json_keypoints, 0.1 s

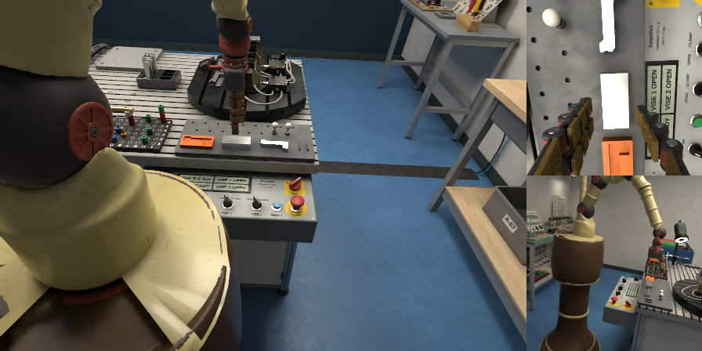R 530 -257 1004, 0 0 -100, -97 23 0, 53. Base. Camera -250 -154 1505, 72 -18 -67, -21 -98 4
{"arm": {"points": [529.5, -256.9, 1124.2, 565.3, -265.6, 1004.2, 493.8, -248.7, 1004.1]}, "base": [0.0, 0.0, 0.000]}

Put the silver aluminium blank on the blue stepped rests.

{"arm": {"points": [528.2, -258.8, 1112.2, 563.9, -268.1, 992.3, 492.4, -251.3, 992.2]}, "base": [-0.1, -0.1, 0.000]}
